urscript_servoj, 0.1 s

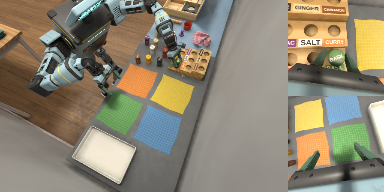R joints 134 51 -78 110 82 -85 45, 568 -217 203, 48 13 -87, 26 -97 0, 110. L joints -41 146 62 73 86 -51 44, 737 269 67, 53 0 -85, 0 -100 0, 56. Torso joints 327. Base. Camera 1007 -425 927, -31 32 -89, 78 63 -4
servoj([2.3319, 0.8823, -1.3697, 1.9229, 1.4393, -1.4869, 0.7860]) # right
rq_move(0) # right
servoj([-0.7203, 2.5556, 1.0780, 1.2809, 1.5093, -0.8939, 0.7756]) # left
rq_move(125) # left
set_torso([0.327])
set_base([0.000, 0.000, 0.0000])

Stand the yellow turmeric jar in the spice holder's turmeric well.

servoj([-0.6745, 2.5498, 1.0883, 1.2925, 1.5396, -0.9359, 0.7589]) # left
